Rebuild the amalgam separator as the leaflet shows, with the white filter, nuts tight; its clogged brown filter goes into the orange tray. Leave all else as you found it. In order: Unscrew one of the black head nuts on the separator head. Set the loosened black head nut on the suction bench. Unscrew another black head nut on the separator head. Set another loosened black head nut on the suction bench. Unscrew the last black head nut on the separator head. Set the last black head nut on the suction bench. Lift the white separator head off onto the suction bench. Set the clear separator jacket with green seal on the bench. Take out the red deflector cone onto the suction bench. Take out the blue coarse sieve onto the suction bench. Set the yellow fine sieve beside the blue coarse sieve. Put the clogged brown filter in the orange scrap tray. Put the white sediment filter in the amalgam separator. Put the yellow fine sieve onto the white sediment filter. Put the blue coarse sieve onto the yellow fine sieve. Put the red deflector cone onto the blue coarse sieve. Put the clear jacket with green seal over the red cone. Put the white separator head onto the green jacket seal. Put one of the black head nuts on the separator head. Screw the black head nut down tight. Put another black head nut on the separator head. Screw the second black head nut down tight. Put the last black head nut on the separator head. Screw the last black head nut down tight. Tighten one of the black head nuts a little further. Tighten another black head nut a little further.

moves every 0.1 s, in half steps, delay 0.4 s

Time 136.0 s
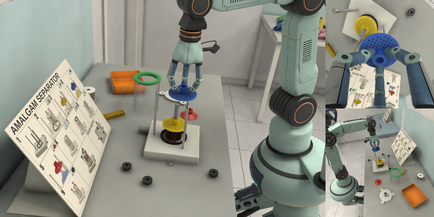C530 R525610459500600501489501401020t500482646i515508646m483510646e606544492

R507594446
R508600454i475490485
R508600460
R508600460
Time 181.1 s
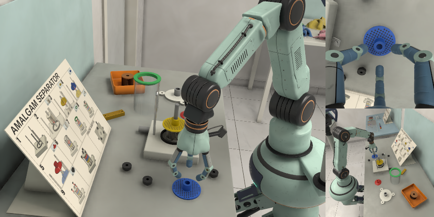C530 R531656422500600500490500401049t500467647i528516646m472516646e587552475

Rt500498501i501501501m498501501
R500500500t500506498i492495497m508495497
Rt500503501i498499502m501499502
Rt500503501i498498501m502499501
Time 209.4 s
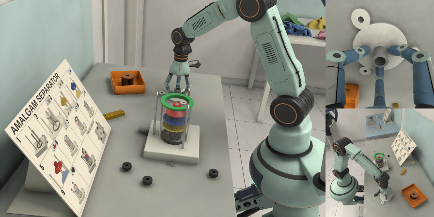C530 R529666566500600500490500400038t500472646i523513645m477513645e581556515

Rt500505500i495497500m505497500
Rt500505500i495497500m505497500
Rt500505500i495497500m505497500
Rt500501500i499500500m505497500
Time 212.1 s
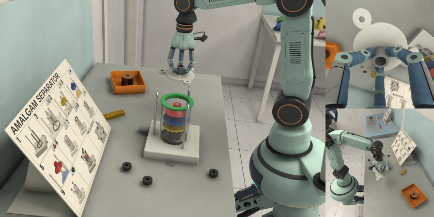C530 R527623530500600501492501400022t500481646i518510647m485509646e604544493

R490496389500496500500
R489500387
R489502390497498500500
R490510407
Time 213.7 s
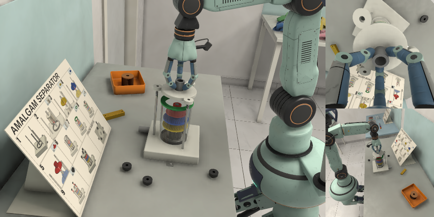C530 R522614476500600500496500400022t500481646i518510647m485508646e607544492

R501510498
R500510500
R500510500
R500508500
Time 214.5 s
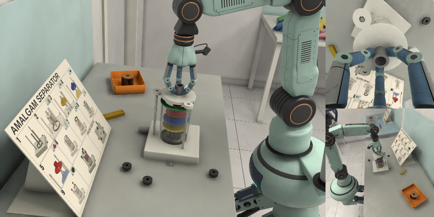C530 R522618476500600500498500400022t500482646i518510647m485509646e607544492

R500508500
R500508500
R500510500
R500508500
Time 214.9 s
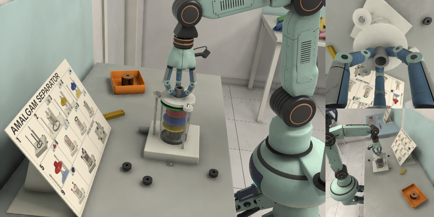C530 R522620476500600500498500400022t500482646i518510647m485509646e607544492

R500498500
hold
R500500500
hold
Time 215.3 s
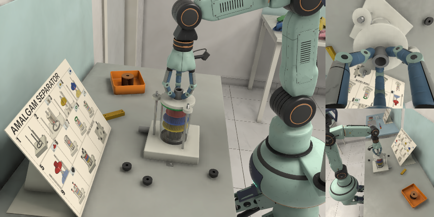C530 R522622476500600500498500400022t500482646i518510647m485509646e606544492

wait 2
Rt501518491i475484484m522490487
R502502501t500509496i488492494m511496495
Rt500499500i501500500m499500500
R500496500t500497500i502501500m498501500
R500464500t500495500i504502500m497502500
R503432497500498500500t500499500i501500500
R513424485500492500500t500496500i503502500m495503500
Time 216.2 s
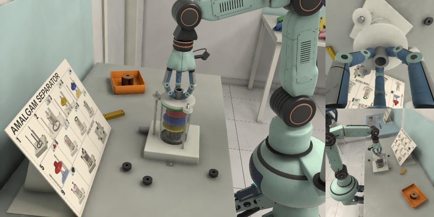C530 R522622476500600500498500400022t500481646i518510647m485509646e606544492

R526436470500484500500t500495500i504502499m494504500
R540470450500474500500t500491500i507504499m491505500
R552506436498468499500t500495500i503502499m495503500
R558522429498464499500t500495500i504503500m495503500
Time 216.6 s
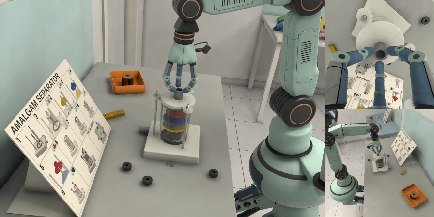C530 R522614476500600500498500400030t500477646i521512647m482510646e608543492

R558524429498464499500t500497500i503502500m497502500
R557528428498464499500t500497500
R553534432498466499500
R543538447498472499500
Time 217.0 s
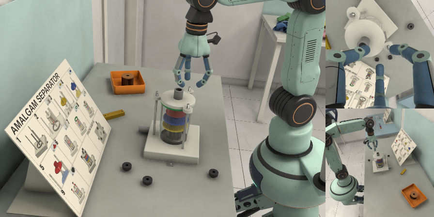C530 R531607466500600500516500401044t500470647i526515646m474515646e613543494

R531542464498480499500
R523556470498484499500
R523574470498486499500
R521588476500488500500
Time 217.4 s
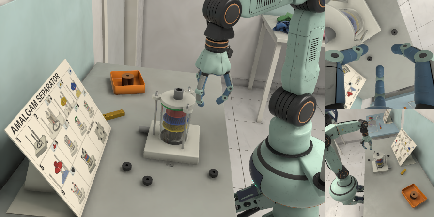C530 R543613450500600500542500409050t500467647i529517646m472517646e616542498

R517598480499490502500
R513602485497492500500
R512604486498492499500
R508590491500492500500
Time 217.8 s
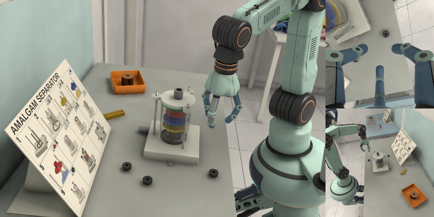C530 R550626443500600500554500416051t500467647i529517646m471517646e613543498

R505574494499492502500
R503542497
hold
R502500501
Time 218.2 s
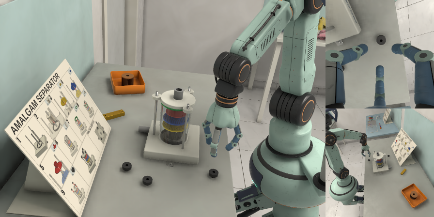C530 R553648439501600500560500420051t500467647i529517646m471517646e607544492

hold
R500504500
R498530499
R497556497t500504500i496498500m503498500
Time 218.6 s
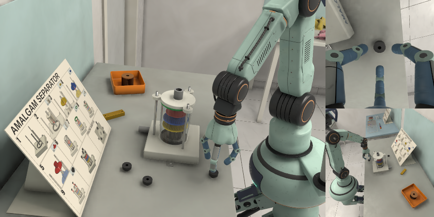C530 R553658438500600500563500422051t500467647i529517646m471517646e603545488

R497552497t500504499i495497499m505497499
R498536499t500503500i497498500m503498500
R502518501t500505499i494496498m507496498
Rt500499500i500500501m499500500
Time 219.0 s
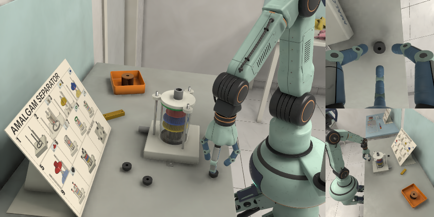C530 R554661438500600500563500422051t500467647i529517646m471517646e601545487

Rt500500501m499500501
Rt500503501i498499501m502499501
Ri496498501m503498501
Rt500505500i495498500m504498500
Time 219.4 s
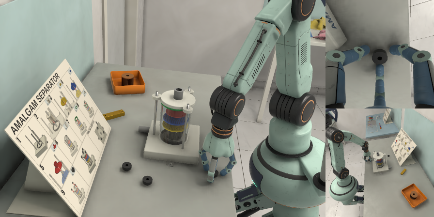C530 R553670438500600500563500422042t500471646i525514646m476514646e597547483

Rt500506500i495497500m504498500
Rt500506500i495497500m504497500
Rt500505500i495497500m504498500
Rt500506500i495497500m504497500
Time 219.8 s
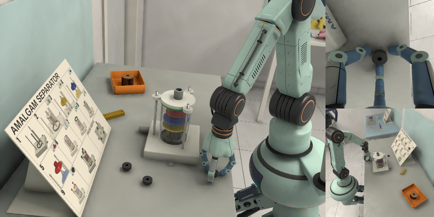C530 R553670438500600500563500422037t500474647i523513647m477513647e597547483

Rt500504499i496497498m504498499
Rt500509495i488493493m511494494
Rt500515492i481489488m519489489
Rt500517491i479488487m521488487
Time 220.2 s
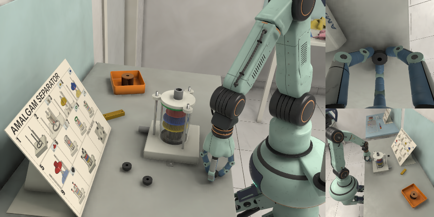C530 R553670438500600500563500422026t500479647i518511648m481511647e597547483

Rt500514494i483490491m517490491
Rt500511495i486492493m514492493
hold
hold
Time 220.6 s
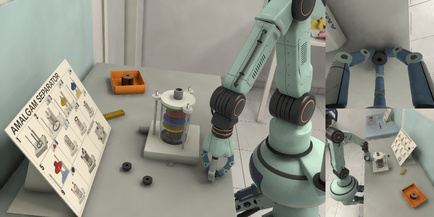C530 R553670438500600500563500422023t500481646i517510646m482510646e597547483

R499462502500498500500
R497422503
R499402507500494500500t500512494i485491492m515491492
R497396510501492498500t500514494i483490491m517490491
R495396512501492498500t500515492i481489489m519489489
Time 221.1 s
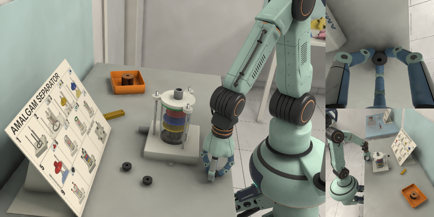C530 R553669438500600500563500422023t500481646i517510646m482510646e597547483

R495398515500492500500t500516492m520488488
R495414515500492500500
R494428513501494498500
R490434518501492498500
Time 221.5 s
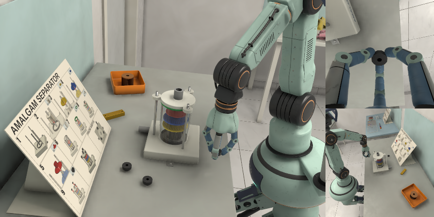C530 R553647440500600500566500425023t500481646i517510646m482510646e607544492

R487434531501488498500
R480432551500480500500
R474436567500476500500
R474450564502478501500
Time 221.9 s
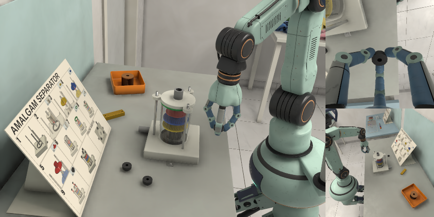C530 R551628443500600500570500429023t500481646i516510646m483510646e614543498

R479468553503480500500
R480480551503480500500
R476488559502478501500
R470492577502472501500
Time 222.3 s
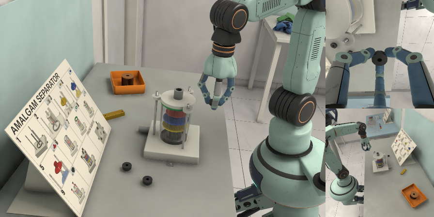C530 R547614455500600499580499440023t500481646i517509646m483510646e620542500

R465494593500468500500t500514494i482490491m518489490
R461496598503466500500t500515493i480489489m520488488
R463504592503466500500
R477530564502476501500
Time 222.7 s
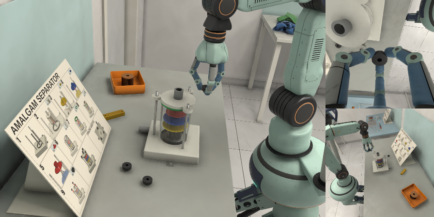C530 R542610468500600499589500455023t500481646i516509646m483510646e623542498

R487552534502488501500i481490489
R495538512
hold
Rt500513494i483492491m517489490
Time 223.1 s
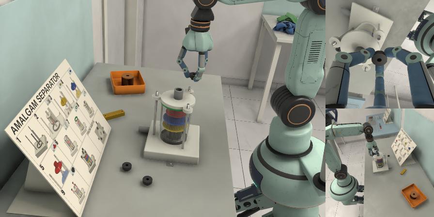C530 R534610488501600499597499478023t500481646i516509646m482510646e621542493

Rt500511495i486494493m514491492
hold
R500506500i487493493m515491492
R500510500
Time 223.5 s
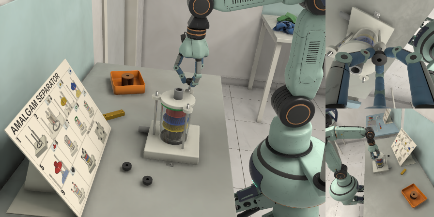C530 R533617490500600500598500481023t500481646i516509646m482510646e619542492

R500510500
R498510499
R498512499
R500512500
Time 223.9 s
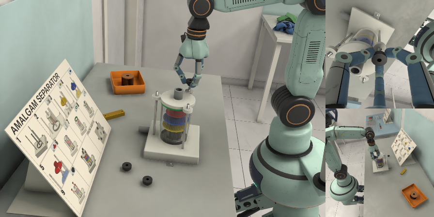C530 R533618490500600500598500481023t500481646i516510646m481510646e619542492

R500512500
R500512500
R500508500
Rt500512495i485491492m517490491
